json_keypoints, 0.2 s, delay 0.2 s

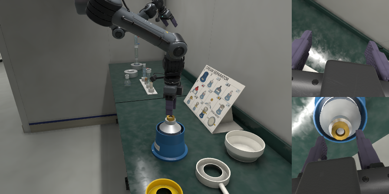R 290 -530 222, 0 0 -100, -53 -85 0, 52. L 574 334 501, 61 25 -75, 40 -92 2, 94. Base. Camera 18 -1290 642, 19 89 -41, 98 -21 -2
{"right": {"points": [290.0, -530.3, 341.6, 309.4, -499.5, 221.7, 271.1, -560.7, 221.5]}, "left": {"points": [500.4, 304.4, 591.4, 596.2, 281.9, 502.1, 550.9, 386.6, 500.1]}, "base": [0.0, 0.0, 0.000]}

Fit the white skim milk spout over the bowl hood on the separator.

{"right": {"points": [289.9, -530.3, 341.5, 309.2, -499.4, 221.6, 271.0, -560.7, 221.4]}, "left": {"points": [500.5, 304.4, 591.5, 596.2, 282.0, 502.2, 551.0, 386.6, 500.2]}, "base": [3.9, -13.4, 0.000]}
